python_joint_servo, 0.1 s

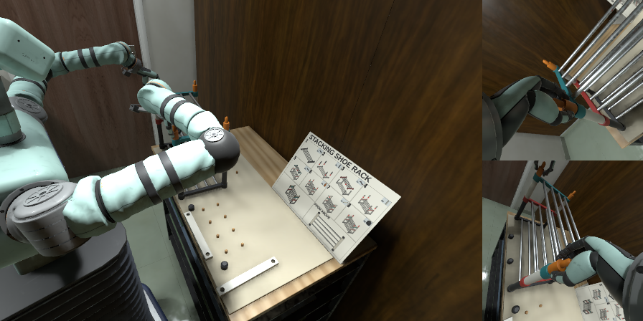R joints 102 41 -70 113 94 -87 92, 432 51 324, 2 3 -100, 84 54 3, 18, tips 13 24 104, 20 55 105, 5 54 105. L joints 57 92 -40 96 107 -68 28, 536 427 323, 9 5 -99, -97 22 -7, 18, tips 11 -24 104, 20 -55 105, 4 -55 105. Torso joints 280. Base. Camera 88 -644 783, 56 58 -60, 75 -65 7
right.servo_j([1.776, 0.714, -1.225, 1.974, 1.644, -1.513, 1.614])
right.gripper.move(0.018)
right.move_thumb(0.013, 0.024, 0.104)
right.move_index(0.020, 0.055, 0.105)
right.move_middle(0.005, 0.054, 0.105)
left.servo_j([0.991, 1.604, -0.691, 1.669, 1.870, -1.192, 0.481])
left.gripper.move(0.018)
left.move_thumb(0.011, -0.024, 0.104)
left.move_index(0.020, -0.055, 0.105)
left.move_middle(0.004, -0.055, 0.105)
torso.move(0.280)
base.move(0.000, 0.000, 0.000)

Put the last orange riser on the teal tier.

right.servo_j([1.779, 0.716, -1.223, 1.974, 1.648, -1.514, 1.613])
right.gripper.move(0.025)
right.move_thumb(0.013, 0.018, 0.104)
right.move_index(0.020, 0.061, 0.105)
right.move_middle(0.005, 0.060, 0.105)
left.servo_j([0.998, 1.606, -0.689, 1.668, 1.877, -1.201, 0.482])
left.gripper.move(0.026)
left.move_thumb(0.011, -0.018, 0.104)
left.move_index(0.020, -0.061, 0.105)
left.move_middle(0.004, -0.061, 0.105)
